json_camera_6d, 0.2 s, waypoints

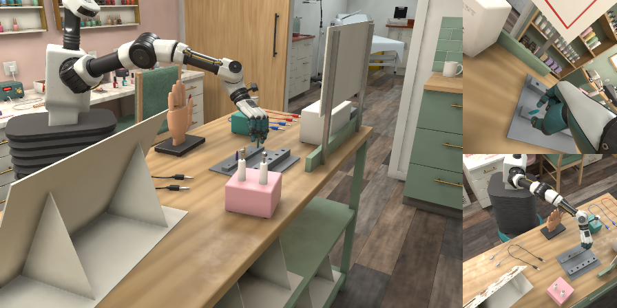R 90 -52 1327, 1 97 22, 73 14 -67, 12, tips 15 28 125, 15 66 126, 6 44 74, -10 40 66, -21 39 59. Base. Camera 503, 1 -93 -38
{"arm": {"position": [0.090, -0.052, 1.327], "rotation": [0.688, -0.173, 0.705, 0.726, 0.145, -0.672], "gripper": 0.012, "thumb": [0.015, 0.028, 0.125], "index": [0.015, 0.066, 0.126], "middle": [0.006, 0.044, 0.074], "ring": [-0.010, 0.040, 0.066], "little": [-0.021, 0.039, 0.059]}, "base": [0.000, 0.000, 0.000]}

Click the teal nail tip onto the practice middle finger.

{"arm": {"position": [0.090, -0.052, 1.327], "rotation": [0.687, -0.173, 0.705, 0.726, 0.145, -0.672], "gripper": 0.004, "thumb": [0.015, 0.033, 0.125], "index": [0.015, 0.060, 0.126], "middle": [0.006, 0.044, 0.073], "ring": [-0.010, 0.041, 0.065], "little": [-0.021, 0.039, 0.060]}, "base": [0.000, 0.000, 0.000]}
